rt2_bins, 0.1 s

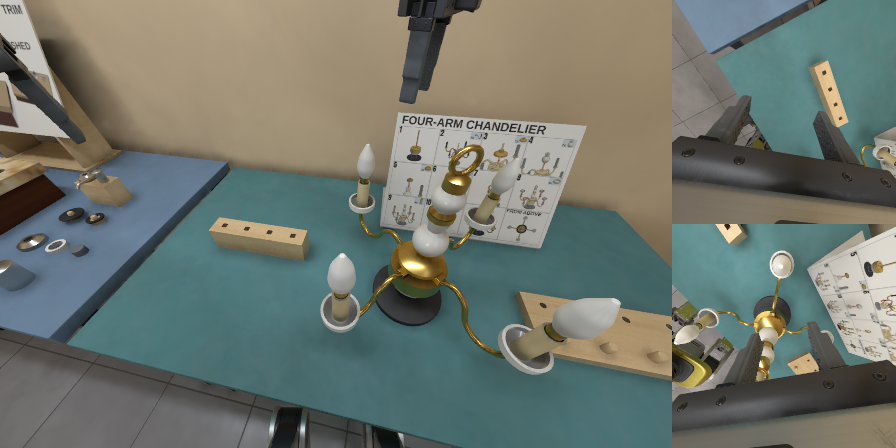R 474 -112 386, 1 0 -100, 86 -52 1, 54. L 365 353 357, 20 8 -98, 64 -77 7, 76. Base. Head 0 46. Camera 120 0 477, 70 0 -72, 0 -100 0

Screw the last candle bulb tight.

0 126 126 130 128 128 128 130 128 128 128 128 128 128 79 128 128 128 128 128
